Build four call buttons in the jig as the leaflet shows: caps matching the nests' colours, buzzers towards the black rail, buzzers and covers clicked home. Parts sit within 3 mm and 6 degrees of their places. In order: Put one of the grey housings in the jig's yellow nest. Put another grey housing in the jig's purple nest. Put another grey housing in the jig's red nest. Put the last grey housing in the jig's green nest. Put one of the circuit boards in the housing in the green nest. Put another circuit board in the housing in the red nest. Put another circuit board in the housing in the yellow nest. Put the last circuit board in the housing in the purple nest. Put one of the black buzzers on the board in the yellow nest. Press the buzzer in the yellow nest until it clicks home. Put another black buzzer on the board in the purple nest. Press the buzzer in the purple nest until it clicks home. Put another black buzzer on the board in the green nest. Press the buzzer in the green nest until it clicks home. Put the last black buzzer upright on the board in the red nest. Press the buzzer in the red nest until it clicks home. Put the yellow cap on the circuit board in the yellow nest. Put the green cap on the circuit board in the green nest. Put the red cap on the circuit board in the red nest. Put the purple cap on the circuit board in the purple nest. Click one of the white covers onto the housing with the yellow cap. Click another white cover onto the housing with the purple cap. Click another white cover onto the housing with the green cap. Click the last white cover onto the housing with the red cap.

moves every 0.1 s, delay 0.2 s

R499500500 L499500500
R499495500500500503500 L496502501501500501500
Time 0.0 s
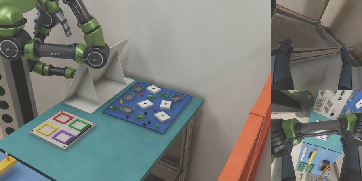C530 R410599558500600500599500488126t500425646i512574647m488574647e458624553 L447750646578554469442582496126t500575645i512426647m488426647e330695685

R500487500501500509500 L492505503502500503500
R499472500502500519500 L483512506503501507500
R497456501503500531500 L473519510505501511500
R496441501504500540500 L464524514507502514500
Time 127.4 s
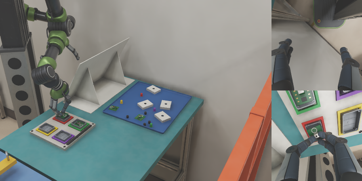C530 R413691539493600502430497429005t500489645i512512647m488510646e407609608 L394683674512599501401512494126t500575645i512426647m488426647e324594668

hold
R501501500499507499500
R501502501499512498500
R501504501499511498500
R501506501
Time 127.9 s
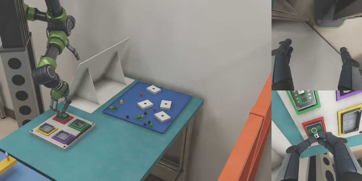C530 R413691539494600502429497429005t500489645i512512647m488510646e407609608 L394683674512599501401512494126t500575645i512426647m488426647e324594668

R500508501500502499500i500496499
R500507500
R500505499
hold
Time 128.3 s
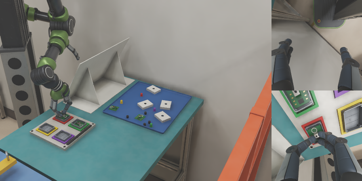C530 R414693540496600502423498437005t500489645i512512647m488510646e410609608 L394683674512599501401512494126t500575645i512426647m488426647e324594668

hold
R500500500
hold
hold
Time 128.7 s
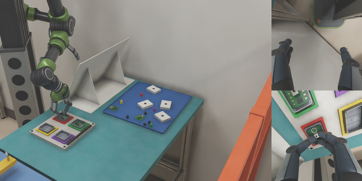C530 R413694540496600502423498437005t500489645i512512647m488510646e410609608 L394683674512599501401512494126t500575645i512426647m488426647e324594668

R500499500t500501500i500498499
Rt500499500i500500501
R500497500t500498500i500502500m500502500
R500494500t500497500i500503500m500503500
R502486499m500504500
R506478496
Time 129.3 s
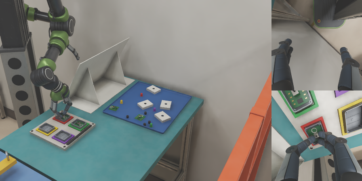C530 R413694540496600502423498437007t500488645i512512648m488510646e410609608 L394683674512599501401512494126t500575645i512426647m488426647e324594668

R519469488t500499500
R535464481t500499500m500502500
R554465478499500499500
R568471481499500498500
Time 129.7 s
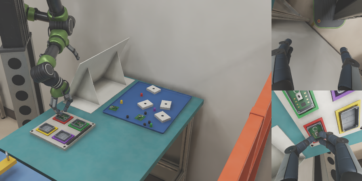C530 R415687539496600502422498437012t500485645i512515647m488513646e408609609 L394683674512599501401512494126t500575645i512426647m488426647e324594668

R575480490499500497500i500500499
R576489499
R569498506500500497500m500500501
R560505508500500497500
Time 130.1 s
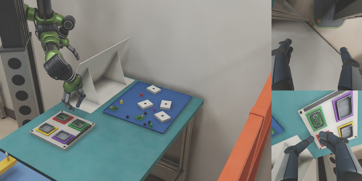C530 R434677532496600501423498437013t500484645i512515647m488515646e392612600 L394683674512599501401512494126t500575645i512426647m488426647e324594668

R547511505
R536515502500501497500
R523515500
R513513500
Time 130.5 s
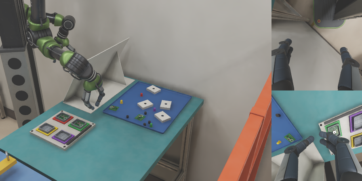C530 R455678533498600500423499436014t500484645i512515646m488515647e386615586 L394683674512599501401512494126t500575645i512426647m488426647e324594668

R505508499
hold
R500501500
hold
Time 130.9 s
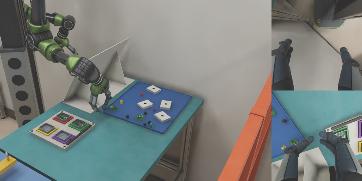C530 R461682533500600501422500437013t500484645i512515646m488515647e388616582 L394683674512599501401512494126t500575645i512426647m488426647e324594668

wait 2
B500500499
B499496492
B497490478
B494483461
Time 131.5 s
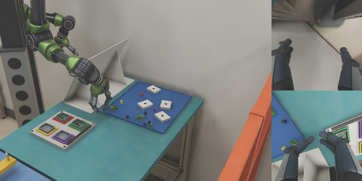C530 R461682533500600501422500437013t500484645i512515646m488515647e387616583 L394683674512599501401512494126t500575645i512426647m488426647e324594669

R500501497500500500500 B492477447
B490472437
R499501497 B489469430
B489468427
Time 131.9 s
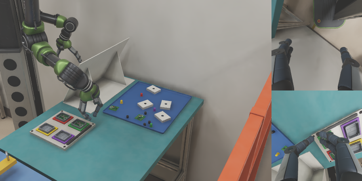C530 R449682516500600500415500447013t500484645i512515646m488515647e383616575 L400683664512599499401512506126t500575645i512426647m488426647e329594667

B489469428
B490472434
B491476444
B494482457
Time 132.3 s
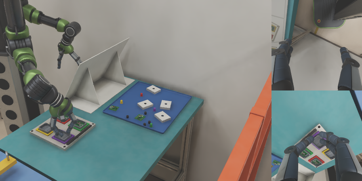C530 R424683489500600500406500466013t500484645i512515646m488515647e371616562 L406683644512599497404512526126t500575645i512426647m488426647e337594662

B496488472
hold
hold
hold
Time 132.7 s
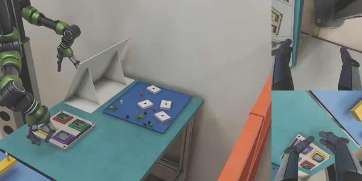C530 R407683478500600500403500477013t500484645i512515646m488515647e363616555 L407683633512599496408512537126t500575645i512426647m488426647e342594659

hold
hold
hold
R500499499
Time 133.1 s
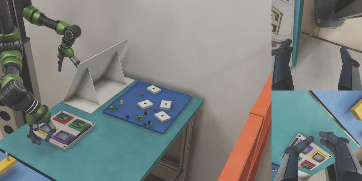C530 R408682479500600500403500476013t500484645i512515646m488515647e362616555 L407683635511599495408512537126t500575645i512426647m488426647e342594659

R503495502500499500500
R509490507500497500500
R521486516499491500500
R532484525499485500500
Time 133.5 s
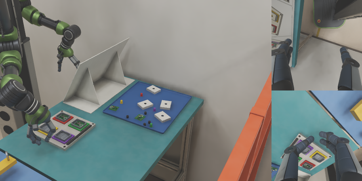C530 R409682478500600500403500476013t500484645i512515646m488515647e362616554 L407683634512599495408512537126t500575645i512426647m488426647e342594659

R542486536499479500500
R547489545499475500500
R548493552499472499500
R548496557499471499500
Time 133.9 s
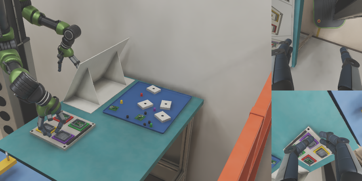C530 R419677487500600499409499460014t500484645i512515646m488515647e357616553 L407683634511599495408512537126t500575645i512426647m488426647e342594659

R546499560500471499500
R545501562500472499500
R543502563500473499500
R542504564500473499500
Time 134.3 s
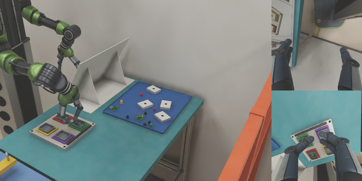C530 R435676505500600497426498432014t500484645i512515646m488515647e351617545 L407683634511599495408512537126t500575645i512426647m488426647e342594659

R541506565500473498500
R541508566500474498500
R542510566500475498500
R542511565500475499500
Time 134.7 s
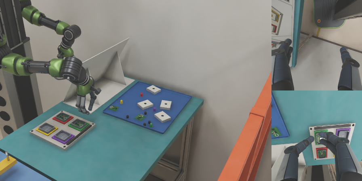C530 R449677526502600496450497413014t500484645i512515646m488515647e355618535 L407683634511599495408512537126t500575645i512426647m488426647e342594659

R541514562500477499500
R539516558501479499500
R534518550501482499500
R529519542501484499500
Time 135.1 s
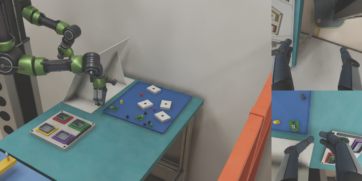C530 R463681547504600495476496403014t500484645i512515646m488515647e369620530 L407683634511599495408512537126t500575645i512426647m488426647e342594659

R523521532501488499500
R517521523501491499500
R510519514
R505514507500497499500
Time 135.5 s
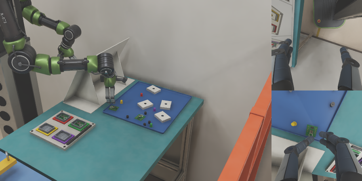C530 R473688560505600496493497400014t500484645i512515646m488515647e383619532 L407683634511599495408512537126t500575645i512426647m488426647e342594659

R502509503
hold
R500501500
hold
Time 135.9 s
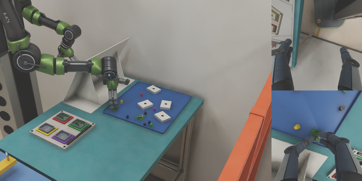C530 R475693563506600496496497400014t500484645i512515646m488515647e388618533 L407683634511599495408512537126t500575645i512426647m488426647e342594659

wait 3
R499508500
R499516500
R499518500
R499514500
